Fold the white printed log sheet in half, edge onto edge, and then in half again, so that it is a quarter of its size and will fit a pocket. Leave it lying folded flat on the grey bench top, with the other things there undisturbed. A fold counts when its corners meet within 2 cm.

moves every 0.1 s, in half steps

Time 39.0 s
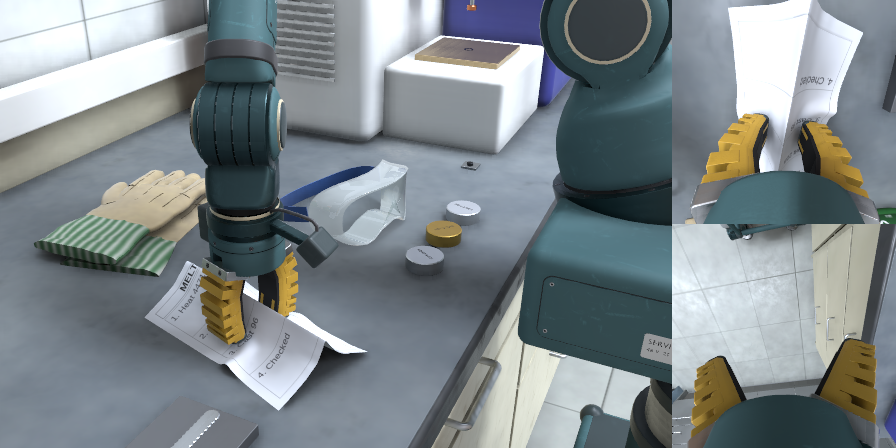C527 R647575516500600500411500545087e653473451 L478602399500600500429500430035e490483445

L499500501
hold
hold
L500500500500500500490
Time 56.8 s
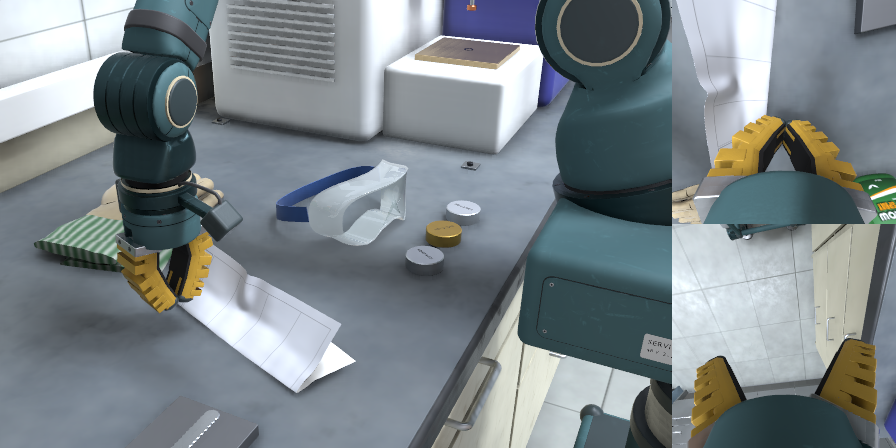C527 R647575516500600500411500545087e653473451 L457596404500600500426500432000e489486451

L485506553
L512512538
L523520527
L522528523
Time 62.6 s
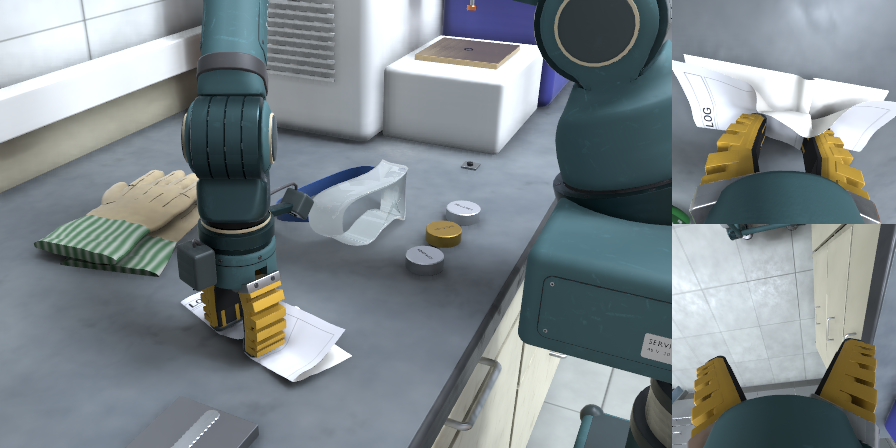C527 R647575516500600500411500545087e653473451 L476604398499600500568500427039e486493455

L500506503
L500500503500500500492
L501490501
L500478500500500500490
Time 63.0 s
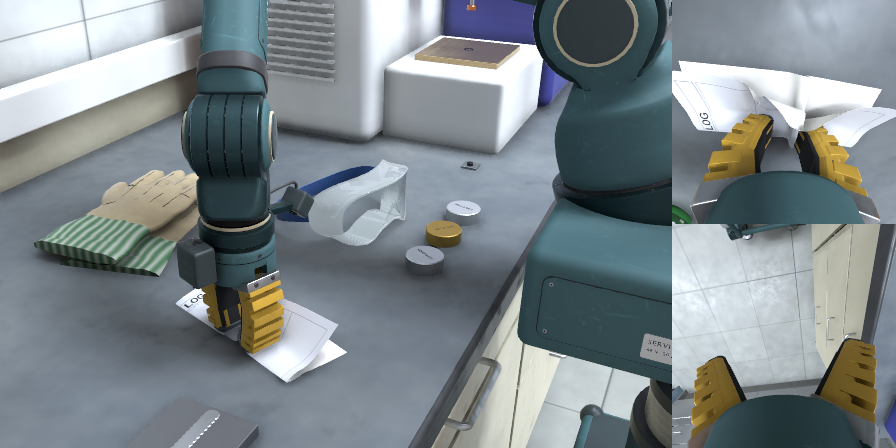C527 R647575516500600500411500545087e653473451 L476604399500600500568500426026e487492455

L500470500500500500490
L500470500500500500491e515480507
L500474500
L500476500
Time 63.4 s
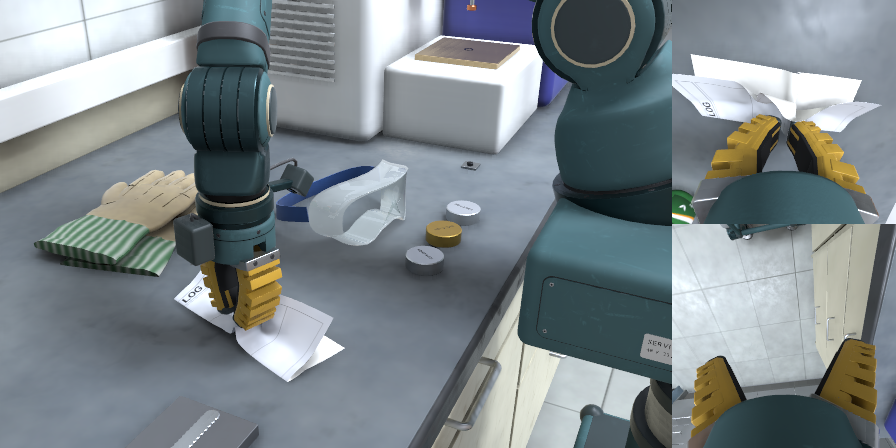C527 R647575516500600500411500545087e653473451 L476598399499600500568500426009e490488456

L500480500
L500484500
L500490500
hold
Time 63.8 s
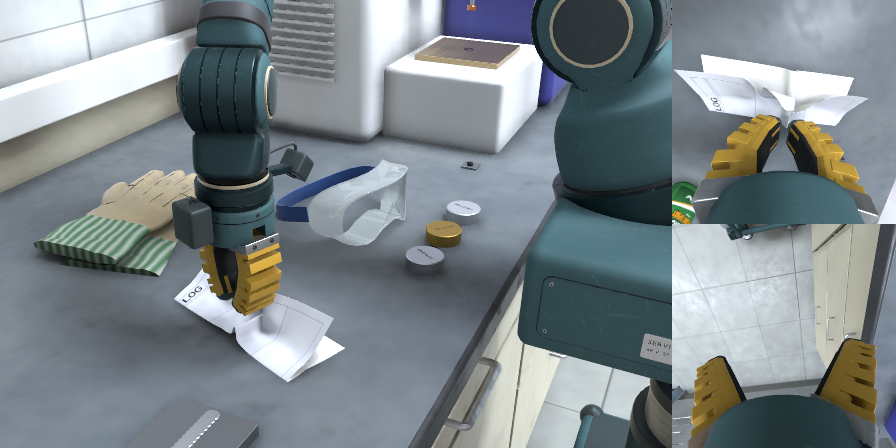C527 R647575516500600500411500545087e653473451 L476594399499600500568500427009e492485456

hold
L500500500500500500490
hold
hold
hold
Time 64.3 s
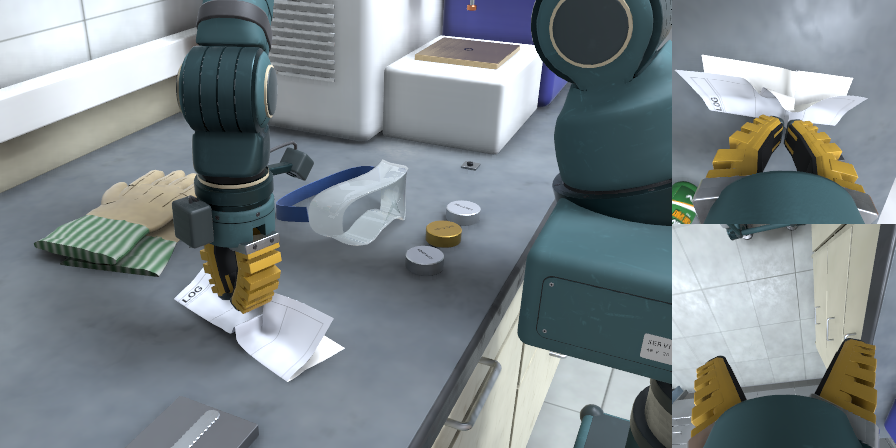C527 R647575516500600500411500545087e653473451 L476594399499600500568500427000e492485456

hold
hold
L500498500
L500480500
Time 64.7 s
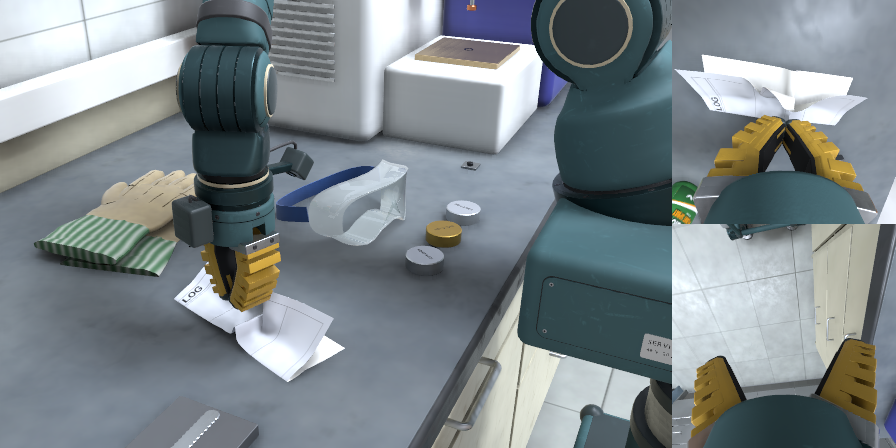C527 R647575516500600500411500545087e653473451 L476593399499600500568500427000e492484456

L500462500
L500454500
L500460500
L499476499
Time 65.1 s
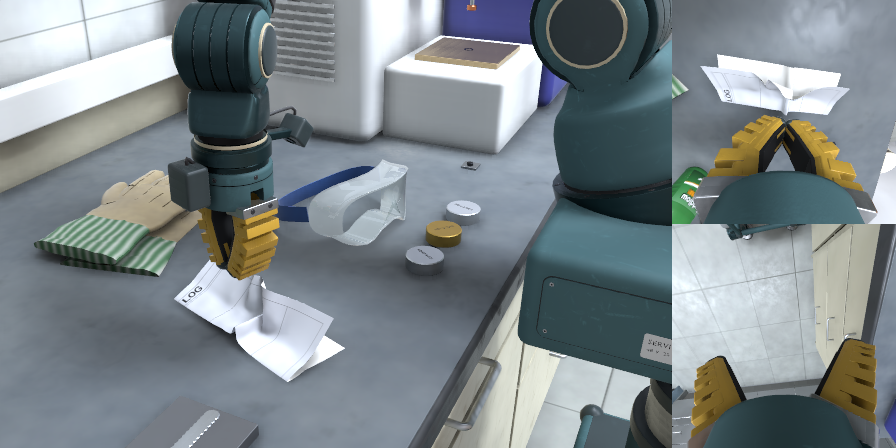C527 R647575516500600500411500545087e653473451 L476585399499600500568500427000e498477455

hold
L500500500
hold
L500502500500500500524
L499516496
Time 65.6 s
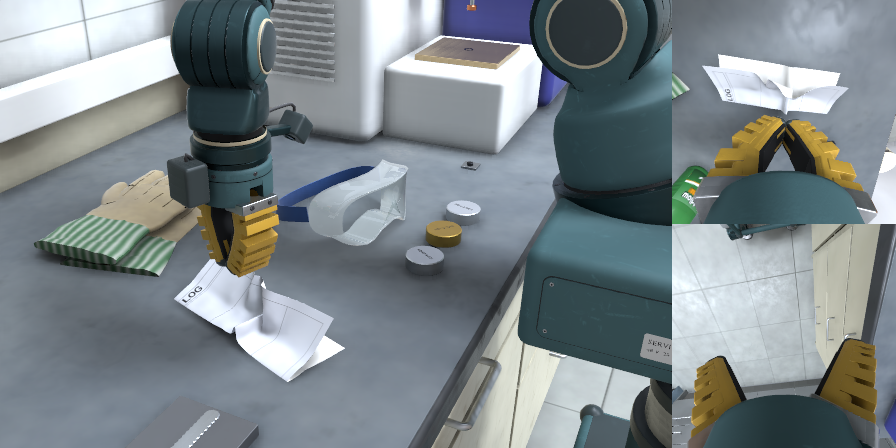C527 R647575516500600500411500545087e653473451 L476585399499600500568500427000e498477455

L500534492500500500537
L503550492
L504556493
L504554496
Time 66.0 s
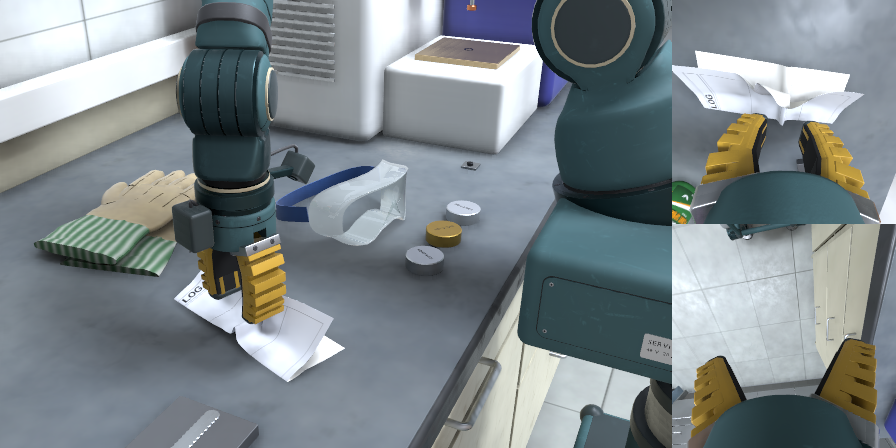C527 R647575516500600500411500545087e653473451 L477596397500600500568500427038e491485454

L503548500500500500500
L504540504
L506534506
L504526502
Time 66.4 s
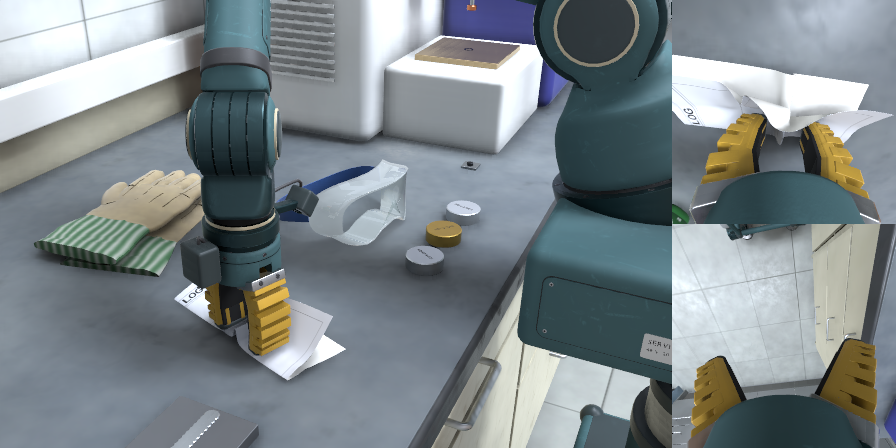C527 R647575516500600500411500545087e653473451 L478604398500600500568500426038e486492454

L503520500500500500505
L500512500
hold
hold
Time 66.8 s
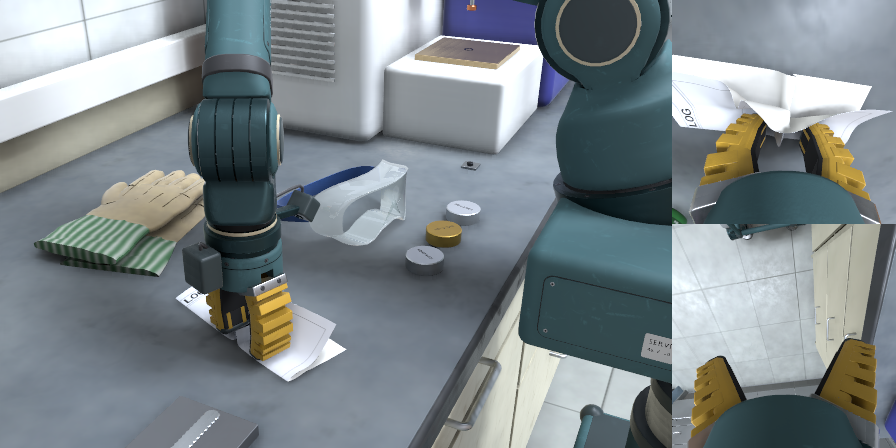C527 R647575516500600500411500545087e653473451 L478605397500600500568500427038e486493454

L499512501500500500512
hold
hold
hold
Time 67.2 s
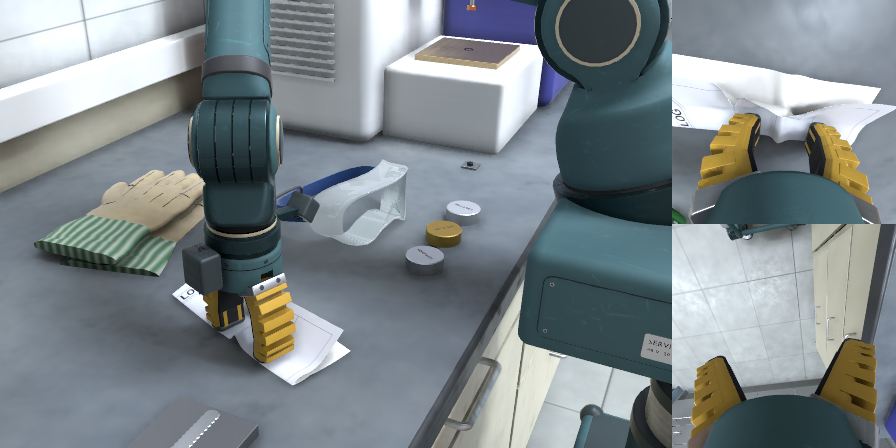C527 R647575516500600500411500545087e653473451 L478605397499600500568500427050e485494454

L500512503500500500506
hold
hold
L500512503500500500497
hold
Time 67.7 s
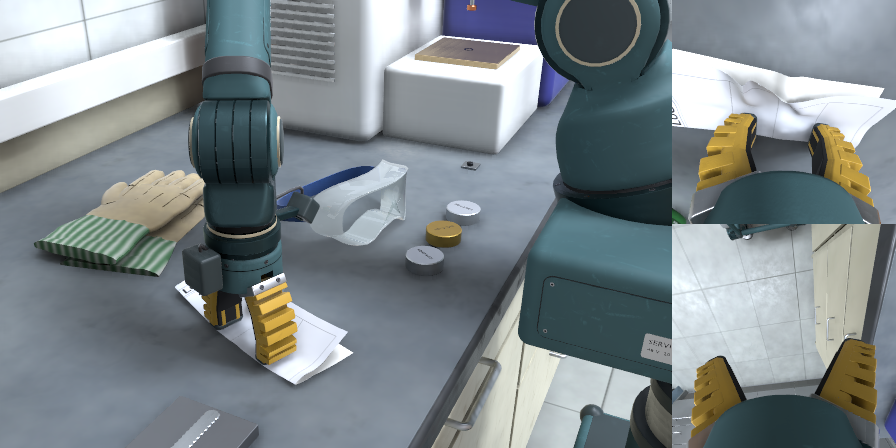C527 R647575516500600500411500545087e653473451 L478605397499600500568500427056e485494454

hold
L499508501
L497492500
L494474497
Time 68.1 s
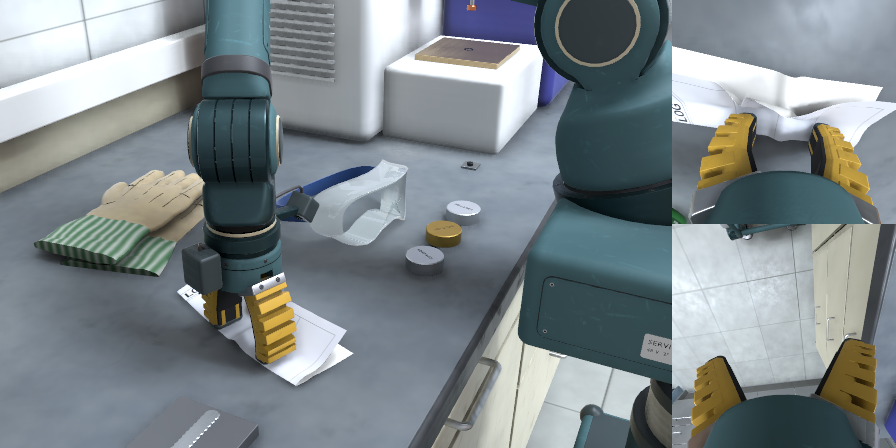C527 R647575516500600500411500545087e653473451 L477604397499600500568500427057e486493454

L492454491
L489446488
L490452490
L493466496
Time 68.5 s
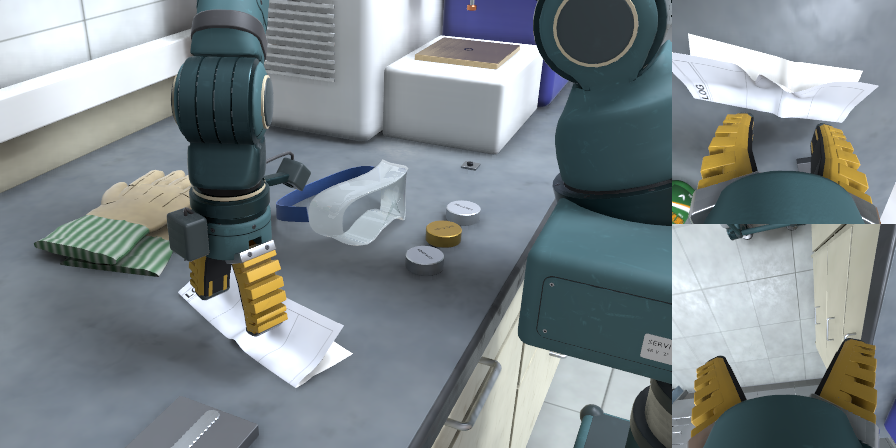C527 R647575516500600500411500545087e653473451 L475594395499600500568501427059e490485453

L497482500
L500494500
hold
hold
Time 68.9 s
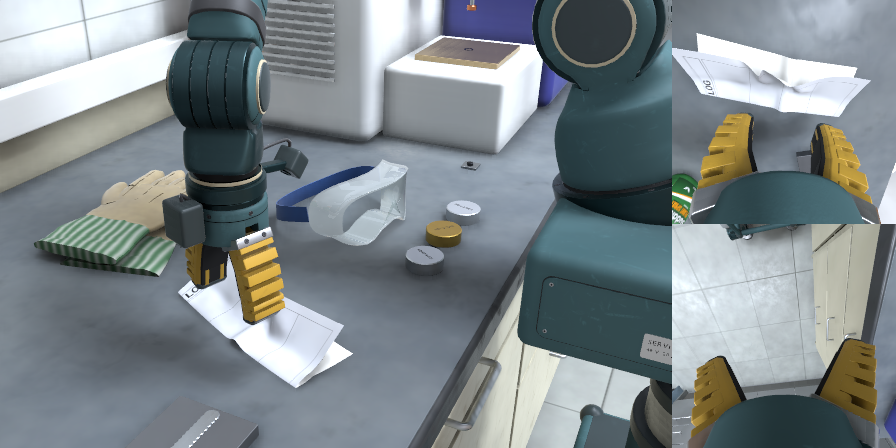C527 R647575516500600500411500545087e653473451 L475592395499600500568500427059e492484453

L498512524
L500524547
L510528545e504510527
L521528530
